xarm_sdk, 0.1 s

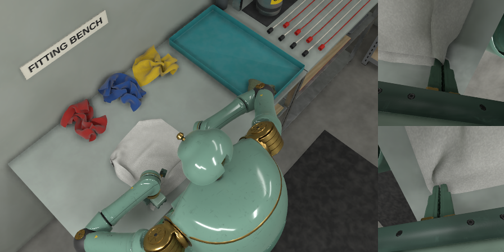R 338 -160 774, 1 0 -100, 100 1 1, 2. L 334 134 774, 1 0 -100, -100 1 -1, 2. Base. Camera -127 427 2330, 34 -36 -87, -73 -69 1
right.set_servo_cartesian([338.1, -159.5, 774.2, 179.6, 0.1, 90.4])
right.set_gripper_position(13)
left.set_servo_cartesian([334.1, 133.9, 773.8, -179.7, 0.1, -90.3])
left.set_gripper_position(16)
base.move(0.0, 0.0, 0.0)

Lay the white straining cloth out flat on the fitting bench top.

right.set_servo_cartesian([338.3, -160.0, 774.7, 179.5, 0.5, 90.6])
right.set_gripper_position(52)
left.set_servo_cartesian([334.6, 133.2, 773.8, -179.4, 0.1, -90.0])
left.set_gripper_position(55)
base.move(0.1, 0.1, 0.0)
